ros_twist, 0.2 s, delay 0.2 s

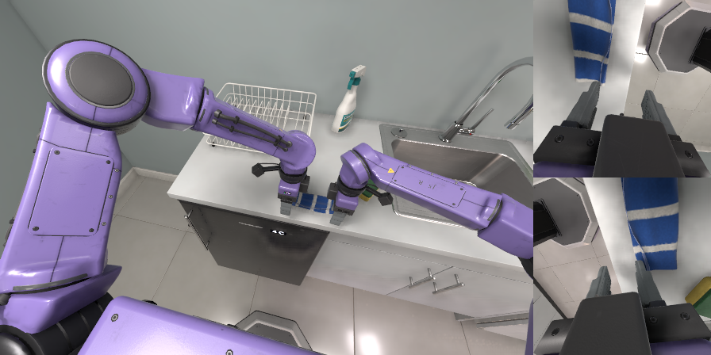R 470 -116 43, -8 1 -100, 99 -6 -8, 38. L 465 32 73, 0 0 -100, -100 4 0, 63. Camera 124 17 599, 61 14 -78, 23 -97 0

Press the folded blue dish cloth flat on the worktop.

right_twist: {linear: {x: 0.037, y: -0.008, z: 0.007}, angular: {x: -0.01, y: 0.07, z: -0.01}}
right_gripper: {position: 0.038}
left_twist: {linear: {x: -0.036, y: 0.143, z: 0.090}, angular: {x: 0.00, y: 0.00, z: 0.00}}
left_gripper: {position: 0.080}
